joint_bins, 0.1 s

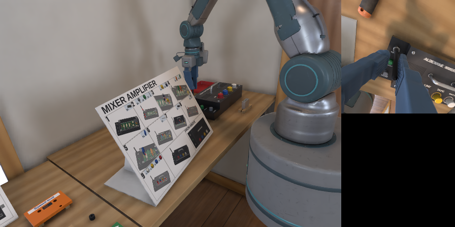R joints 17 26 111 0 43 155, 510 -145 935, 0 0 -100, 14 -99 0, 17. Torso joints 160. Base. Camera -46 691 1282, 58 -69 -43, -78 -62 -7

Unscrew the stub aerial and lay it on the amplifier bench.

128 128 128 128 128 128 1 128 128 128 128
